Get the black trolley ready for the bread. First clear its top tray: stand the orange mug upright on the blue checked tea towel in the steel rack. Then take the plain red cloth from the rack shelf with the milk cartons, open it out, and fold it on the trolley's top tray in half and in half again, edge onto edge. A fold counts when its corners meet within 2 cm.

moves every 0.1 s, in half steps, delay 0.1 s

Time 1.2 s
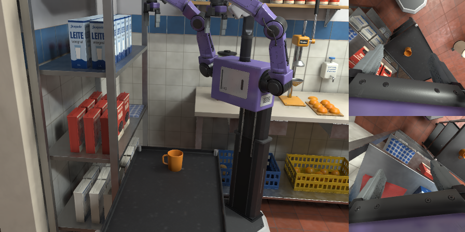C520 R470539744500600500565500424094e540529731 L554539664500600500566500425094e622528641

hold
R505508483502496498500
R511522457505490493500
R518536428506482491500
R522546407510478486500
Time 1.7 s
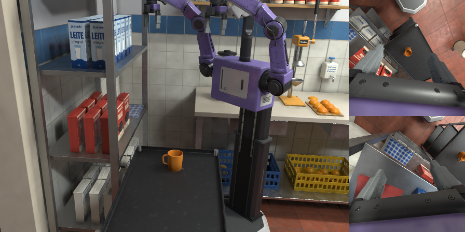C520 R471542740502600502568500427094e541529729 L554539665500600500566500425094e622528641

R526552396510474486500
R528556393511474484500
R526556394509472484500e521512460
R526556396511472482500e515504483
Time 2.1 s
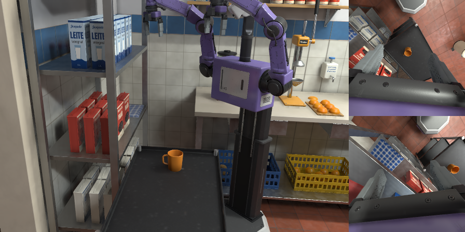C520 R476551721511599509579497439094e545532717 L554539664500600500566500425094e622528641

R526556396511472484500e508500497
R526556396511472484500e498500498
R524558396512470486500e489504498
R523560400514468487500e479506498
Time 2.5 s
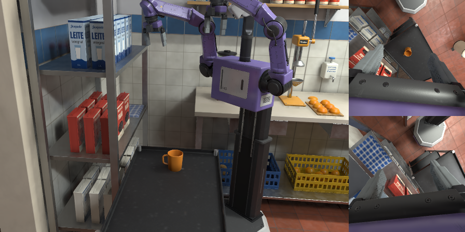C520 R480562701519596520589492454094e547533714 L554539665500600500566500425094e622528641

R522564405516466489500e473510495
R519566411517464491500e469514487
R516566422517464493500e470518479
R514564430519462495500e476522470
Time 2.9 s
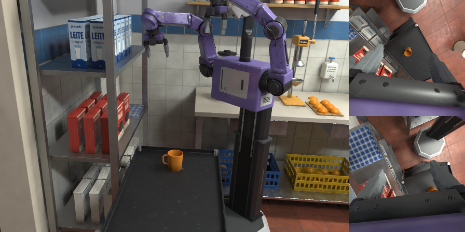C520 R484574684519592535596490474094e543534713 L554539664500600500566500425094e622528641

R511560439520462496500e480524467
R511558447520462498500e482526469
R508556454520464500500e485524472
R505556460521464502500e487524474
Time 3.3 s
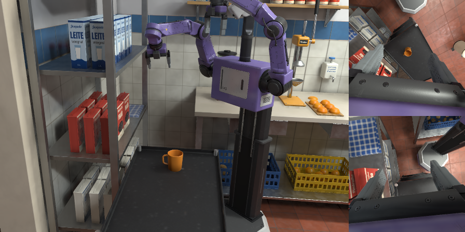C520 R486586673510586551599490497094e538539707 L554539664500600500566500425094e622528641

R502554465521462504500e490522475
R501552469519462505500e492522477
R501550473519462505500e498520478
R500548476519464507500e496518480
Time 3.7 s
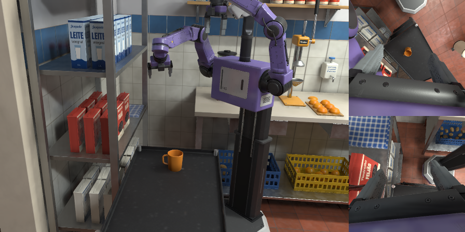C520 R487596666495578563598491519094e536543702 L554539664500600500566500425094e622528641

R500548478521464506500e495516483
R498548480519462507500e489516486
R500548480519462507500e490516488
R500548478518462507500e486518490
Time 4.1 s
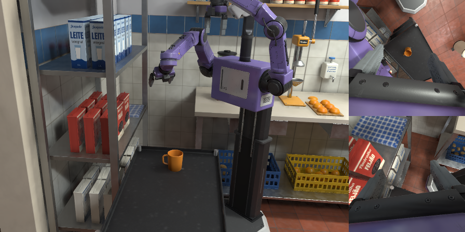C520 R487605662476568569591491541094e535547698 L554539664500600500566500425094e622528641

R502548475518462507500e489518486
R501550473515460505500e491518485
R505552471515460505500e489520486
R506554466513460504500e489522486
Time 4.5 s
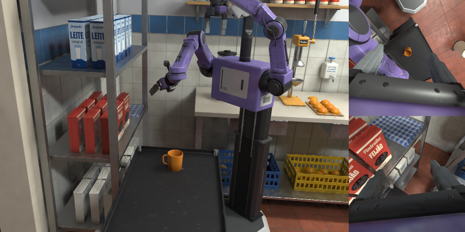C520 R487614658456559567578489561094e533550696 L554539664500600500566500425094e622528641

R508554464511458502500e493520485
R509556462510458500500e487524486
R515556459508458501500e484524489
R517558456506458499500
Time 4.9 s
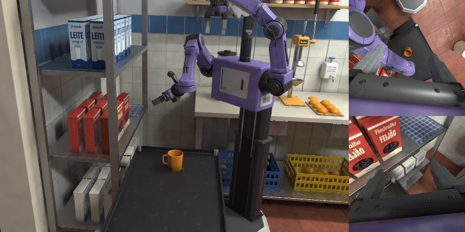C520 R488625651438553557559484579094e532554693 L554539664500600500566500425094e622528641

R518558454504456497500
R520558452501456496500
R523556449499458494500
R525556447498458490500
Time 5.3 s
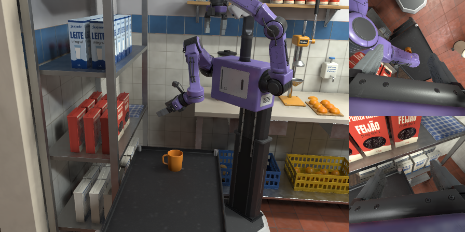C520 R492635642425553540535481592094e530559690 L554539664500600500566500425094e622528641

R529556446498458488500
R529556446496458487500
R533554445493460485500
R533552445491460485500
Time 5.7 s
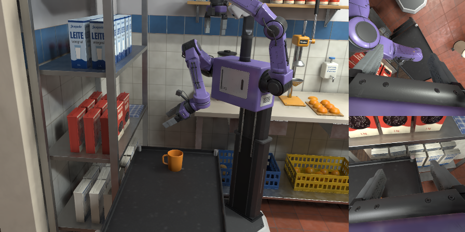C520 R497646632422560518508481598094e528563688 L554539664500600500566500425094e622528641

R535550445491460483500
R535552445491460483500
R534550443491460483500
R537552445491460483500
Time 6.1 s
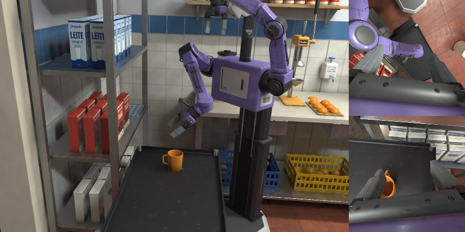C520 R504656621427568495482487597094e524567688 L554539664500600500566500425094e622528641

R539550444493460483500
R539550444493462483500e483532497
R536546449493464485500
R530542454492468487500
